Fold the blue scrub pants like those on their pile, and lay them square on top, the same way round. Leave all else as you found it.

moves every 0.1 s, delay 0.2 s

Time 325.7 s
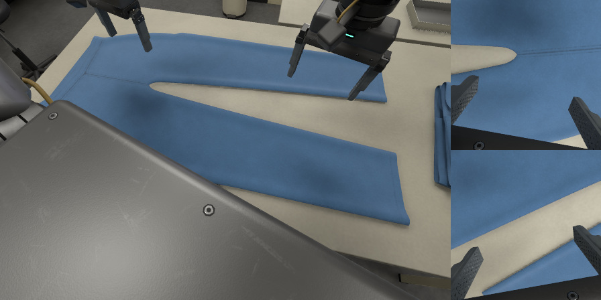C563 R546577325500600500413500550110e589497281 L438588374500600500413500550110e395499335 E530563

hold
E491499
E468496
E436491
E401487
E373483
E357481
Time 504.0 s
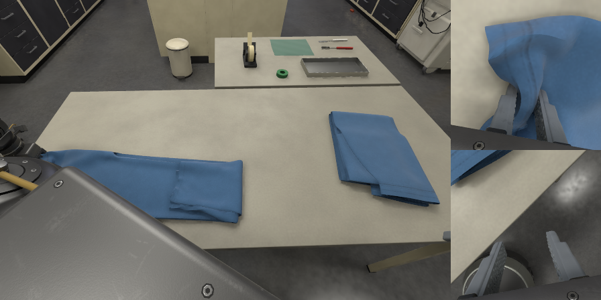C552 R633625281513597522587499450050e651535217 L345656348514599500599486502018e358546304 E530552

L503502500
L502503500500500499495
L501502500
L500502500500501500495
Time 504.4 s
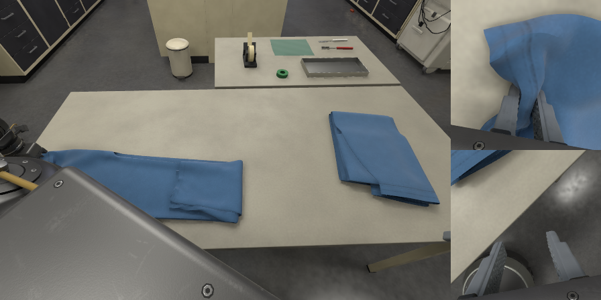C552 R633625281513597522587499450050e651535217 L346656348515599500599485502016e358546304 E530552

L500502500500501500504
hold
hold
L503495500499500501500
L506490500499499502500
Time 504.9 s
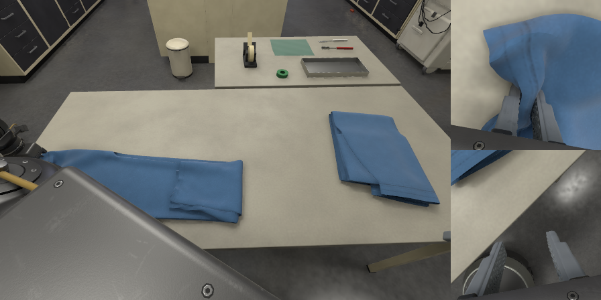C552 R633625281513597522587499450050e651535217 L346656348516599500599484502015e358546304 E530552

L509485500500499502504
L510482500500500502500
L513480500500500502500
L515480500500500503500
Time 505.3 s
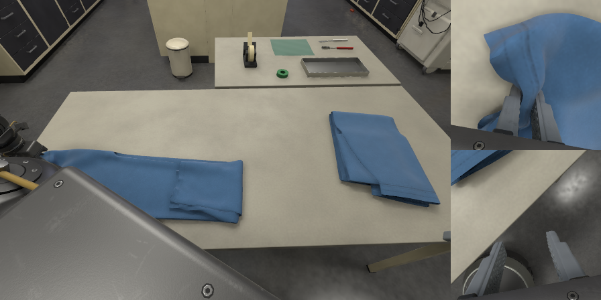C552 R633624281513597522587499450050e651535217 L349652348513599500599487502014e357542300 E530552

L519480500
L521479500
L526480500
L530480501500500499500
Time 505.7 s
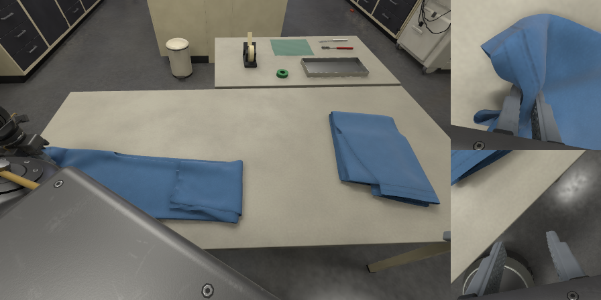C552 R633624281513597522587499450050e651535217 L355644348510599500599490502014e356538296 E530552

L535481501500500498500e499499495
L537481501
L539484501500500498500
L540486501499500498500
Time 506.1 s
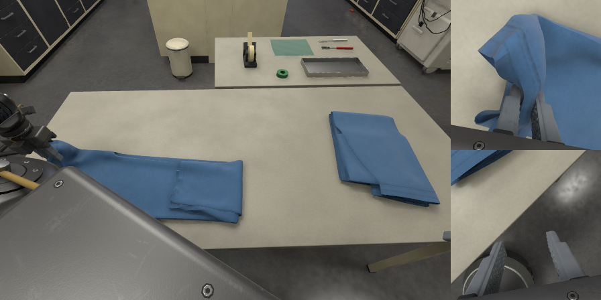C552 R633625281513597522587499450050e651535217 L367636348511599501599489502014e355537294 E530552

L542488501499500496500
L542490501500500495500
L542491501500500495500
L542491501500500495500
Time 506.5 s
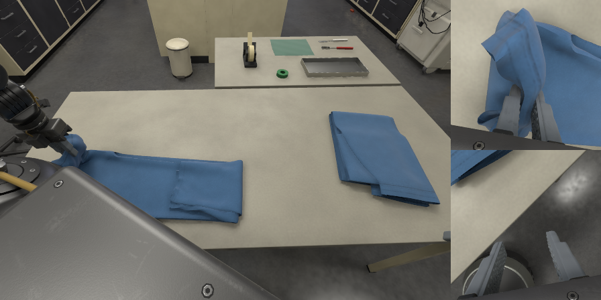C552 R633624281513597522587499450050e651535217 L383630349515599500599485502014e356537295 E530552

L542491501500500495500
L541492500500500496500e502511511
L540493501500500496500
L539494501500500496500
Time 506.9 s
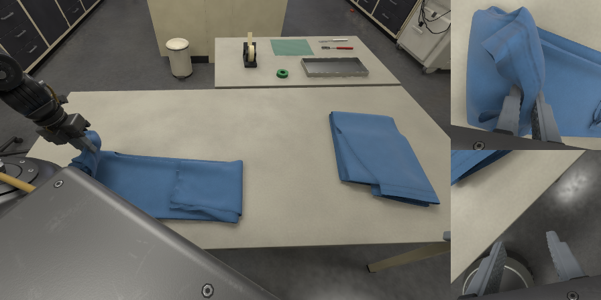C552 R633624281513597522587499450050e651535217 L400627349521598501598479503014e357540299 E530552

L537495501500500496500
L536495500500500496500
L534496500500500496500
L531497500500500496500
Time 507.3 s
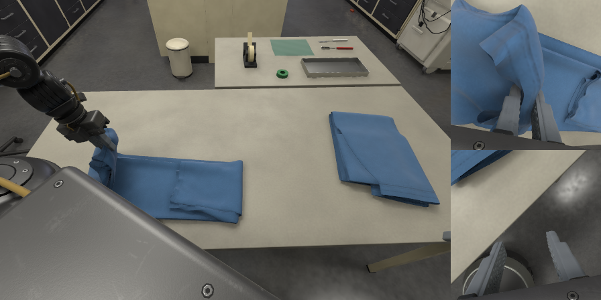C552 R633625281513597522587499450050e651535217 L415625349525597501597475503014e359543305 E530552

L527498501500500497500
L523499501500500497500
L514500500
L506500500
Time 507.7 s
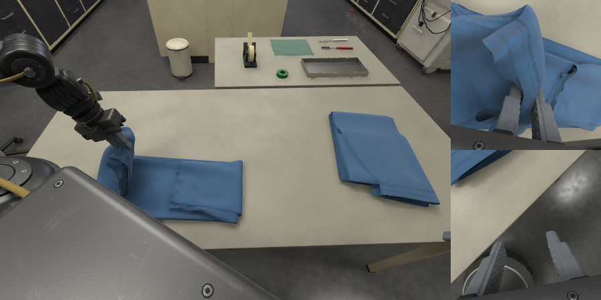C552 R633625281513597522587499450050e651535217 L427624349529596501596471503014e361546311 E530552

hold
hold
hold
hold
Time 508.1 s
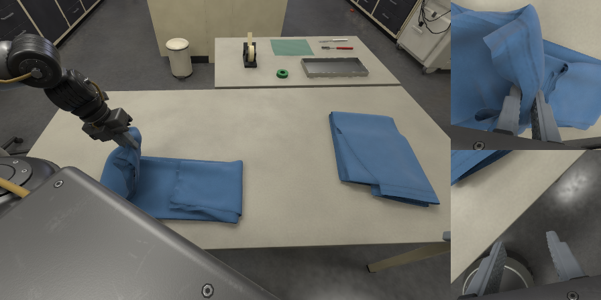C552 R633625281513597522587499450050e651535217 L430624350531595501595469503014e362546312 E530552

hold
L505498499500500501500
L510496499500501502500
L515494500500501503500
L516493501500500504500
L518493500500500504500
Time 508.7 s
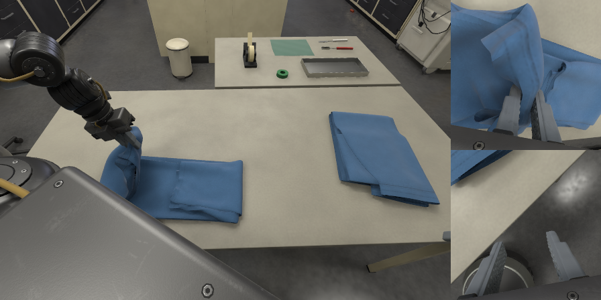C552 R633625281513597522587499450050e651535217 L433622350528596501596472502014e364548316 E530552

L518493500500500504500
L516493500500501503500
L514494500500501503500
Re500500499 L513495499499500503500e513501517
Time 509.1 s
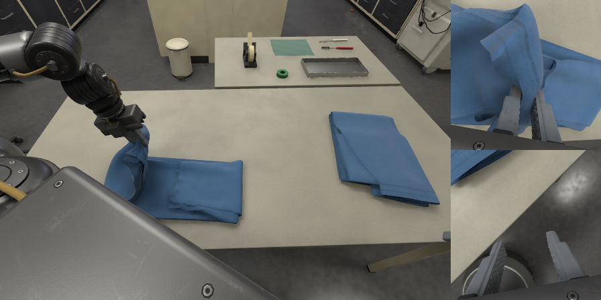C552 R633625281513597522587499450050e651535217 L440620350523597501597477502014e369551324 E530552

Re500500499 L513496499499500503500e514494518
L513494500500500504500e515487518
L513493500501500505500e519483519
L513493500501500506500e521481521
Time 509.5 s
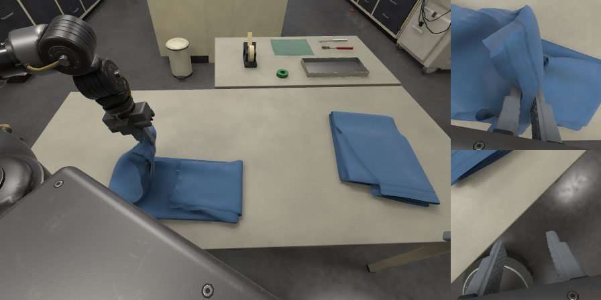C552 R633625281513597522587499450050e651535217 L445618349519598500598481502014e375550332 E530552

L517491499501500507500e529476525
L520489499501500509500e536471529
L522489499502500510500e544469530
L523490498502500510500e548469528
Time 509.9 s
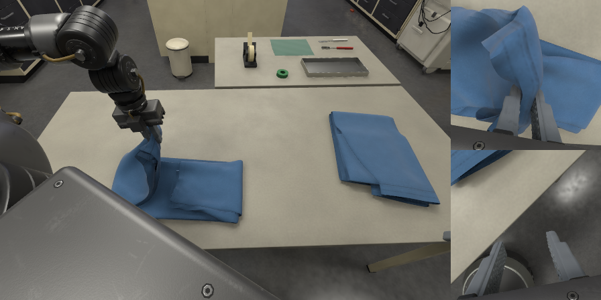C552 R633624281514597522587499450050e651535217 L450615349511599501599489502014e382543338 E530552

L524491497502500510500e552468525
L525493498501500510500e555469522
L525497498501500511500e559470519
L526500499500500511500e563473515
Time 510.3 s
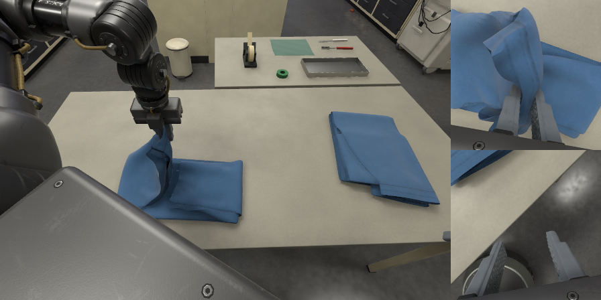C552 R633625281513597522587499450050e651535217 L461611348495600504600505502014e407528352 E530552

L525504499500501511500e564476510
L525507499500501511500e565480507
L524510499501500510500e565485503
L525513498501500510500e565491501
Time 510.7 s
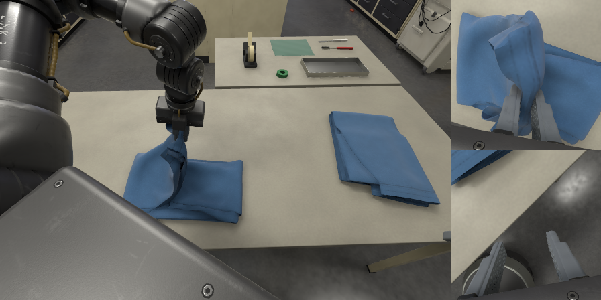C552 R633625281513597522587499450050e651535217 L469612348481598505598519501014e426520356 E530552

L525515499500500510500e560501500
L524517499500500510500e560505497
L523519499500500509500e558506493
L522520499501501509504e555511492
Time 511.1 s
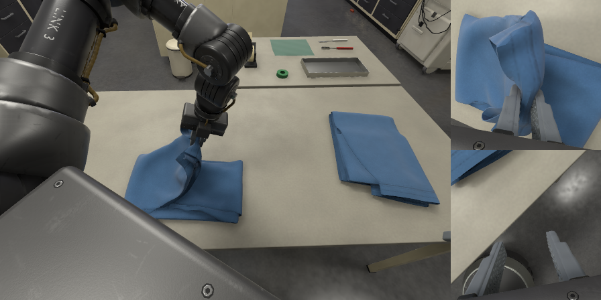C552 R633625281513597522587499450050e651535217 L480619348465594505594535502013e457517357 E530552

L521521499500500508500e548518493
L520521498500500508500
L518521499500500507500
L517520499501501507500
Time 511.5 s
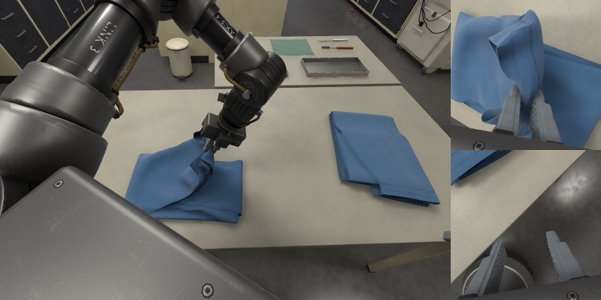C552 R633625281513597522587499450050e651535217 L489627347454589505589546502013e478523354 E530552

L515518500501501506500
L512516499500500505500
L507511499500500503500
hold
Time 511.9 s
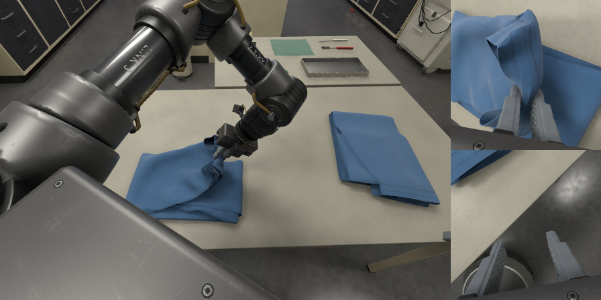C552 R633625281513597522587499450050e651535217 L495635347446584505584554501013e491532350 E530552

hold
L500499500
hold
hold
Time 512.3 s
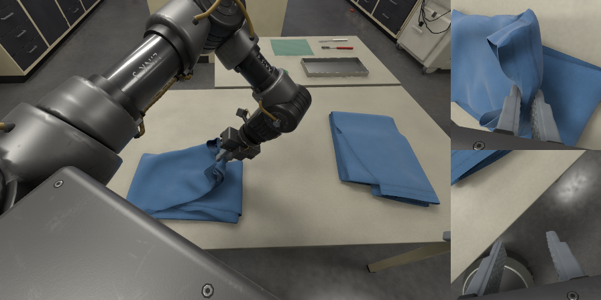C552 R633625281513597522587499450050e651535217 L496636347445584506584555501013e492533350 E530552

hold
L507504500500500501500
L513509500500500503500
L516511500500500504500
L516511500500500504500e525511485
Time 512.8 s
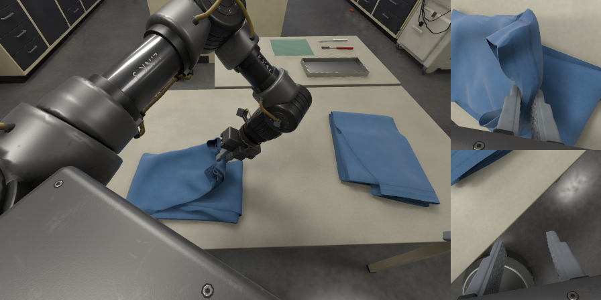C552 R633625281513597522587499450050e651535217 L498637347445583506583555501013e496536348 E530552

L514510500501500503500e526506482
L512509500501500503500
L511508500500500503500
L510508500500500503504
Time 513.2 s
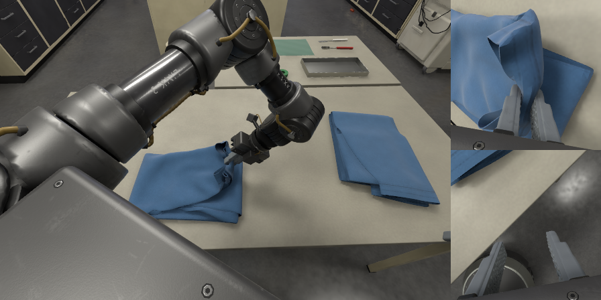C552 R633625281513597522587499450050e651535217 L503641347440580506580560502013e505540342 E530552

L509507500500500503500
L508506500500500504504
L506504500500500504500
L505504499500500504500
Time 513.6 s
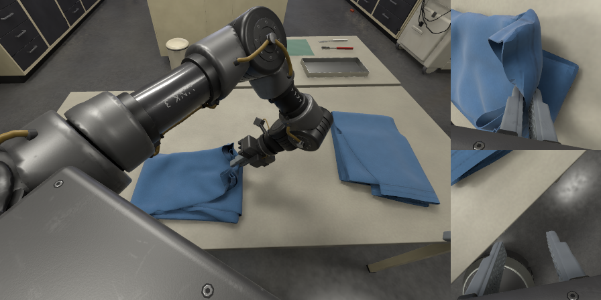C552 R633625281513597522587499450050e651535217 L507644347436577505577564502008e511545337 E530552

L503503500
L503503500500500501514
hold
L500500500
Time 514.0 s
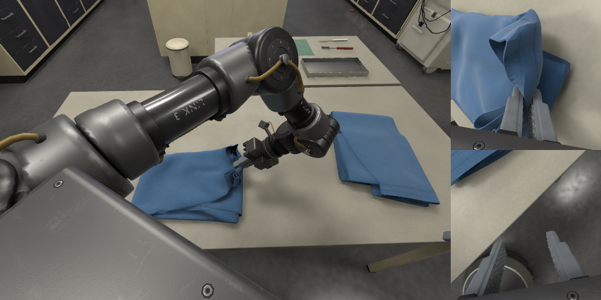C552 R633625281513597522587499450050e651535217 L509646347433574505574567502008e515549334 E530552

L498497500
L497496500500500500513
L496495500
L496495500500500500512
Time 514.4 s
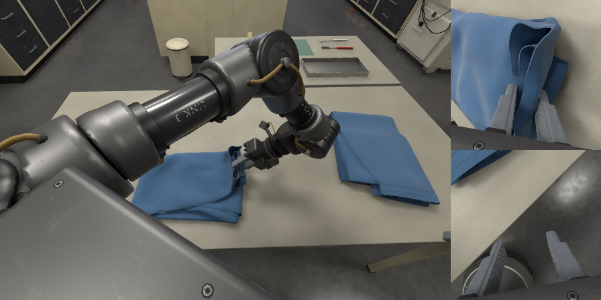C552 R633625281513597522587499450050e651535217 L509646347433574505574567502022e515548334 E530552

L496494500
L497494500500500500512
L498493500
L499493500
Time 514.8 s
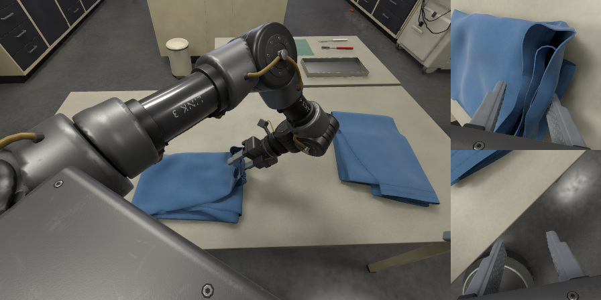C552 R633625281513597522587499450050e651535217 L507644347433574505574567502054e513546335 E530552

L502492500500500498500
L506491500500500496500
L512490500500500495500
L516489500500500495500
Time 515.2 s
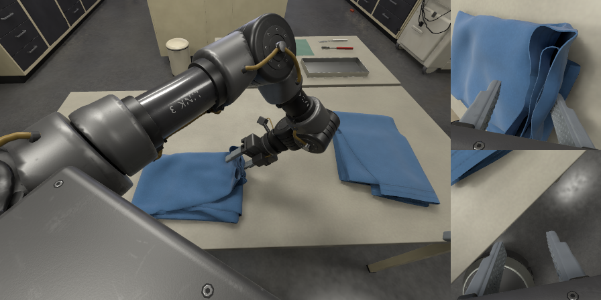C552 R633625281513597522587499450050e651535217 L508641347434575505575566502060e512542336 E530552

L519488500500500495500
L520487500501500495500
L517486500500500495500
L512485500500500494500
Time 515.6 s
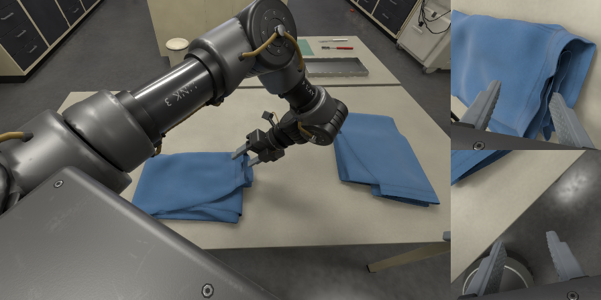C552 R633625281513597522587499450050e651535217 L514636347440580505580560502060e512537335 E530552

L507485501500500491500
L504485502500500487500
L502484502500500485500
L501483502500500485500e464472518
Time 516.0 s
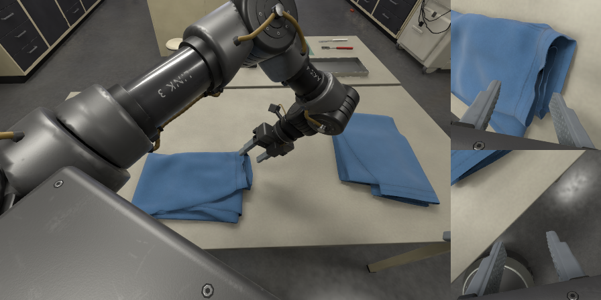C552 R633625281513597522587499450050e651535217 L519630347448585506585552502060e506530339 E530552

L501482503500500485500
L501481503500500485500
L501480503500500485500
L500480504500499486500
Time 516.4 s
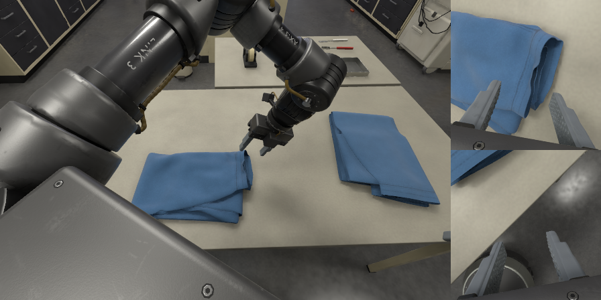C552 R633625281513597522587499450050e651535217 L520624348467594506594533502060e491519346 E530552

L499486503500499491500
L500494501500500496500
hold
hold
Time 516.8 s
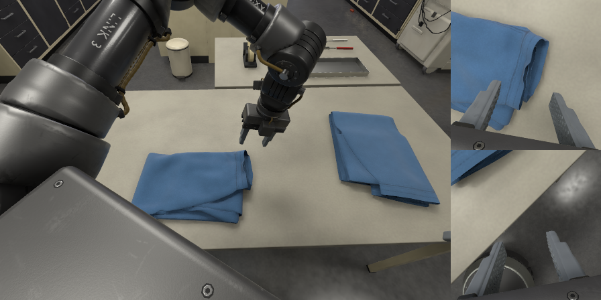C552 R633625281513597522587499450050e652535217 L520617349482598506598517503060e481515349 E530552

hold
B500500498
B500500492
B500500482
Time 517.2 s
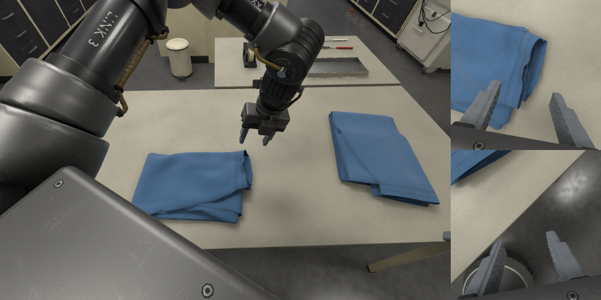C552 R633625281513597522587499450050e651535217 L520617349483598507598517502060e480515349 E530552

B500500470
B500500460
R501500498 B500500452
L501500499 B500500444
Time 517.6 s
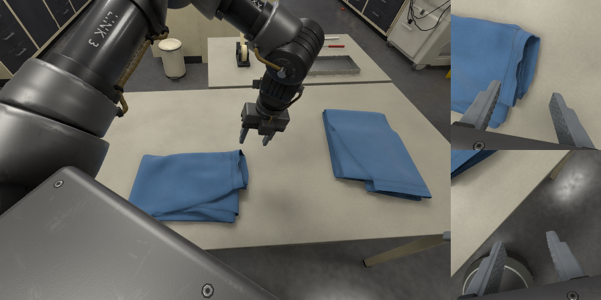C552 R633625281513597522587499450050e651535214 L520617349483598507598517502060e483515349 E530552

B500500437
R500500499 B500500430
L501499499 B500500425
B500500420
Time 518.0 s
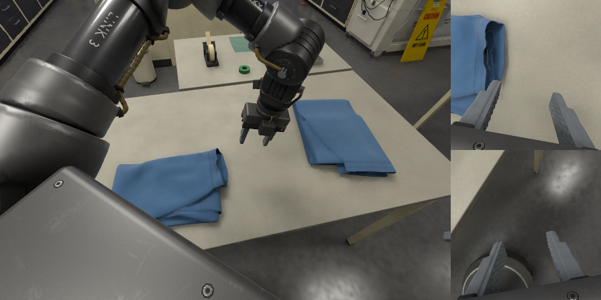C552 R633625281513597522587499450050e651535217 L520617349483598507598517502060e481515349 E530552

R500500499 B501500416
B501500414
B500500414
L500500500 B500500414
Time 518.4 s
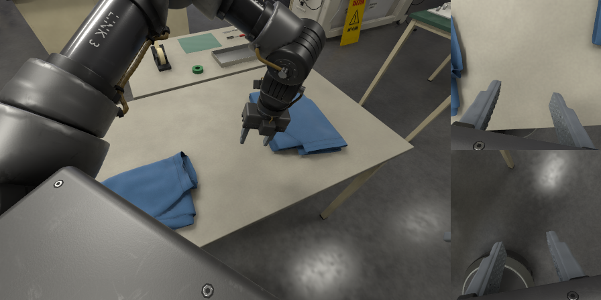C552 R633625281513597522587499450050e651535216 L520617349483598507598517502060e481515349 E530552

B500500415
R500499499 B500500418
B500500423
B501500427
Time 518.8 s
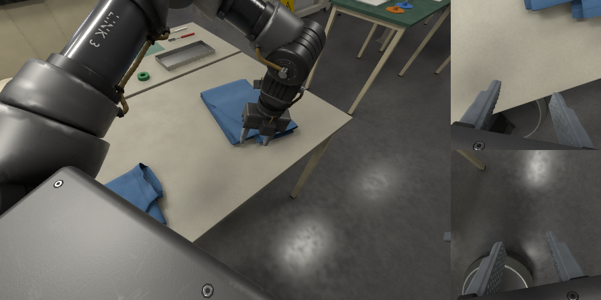C552 R633625281513597522587500450050e651535212 L520617349482598507598517502060e484515349 E530552

B501500433
R499499501 B500500440
L499500500 B500500449
L498500500 B500500458
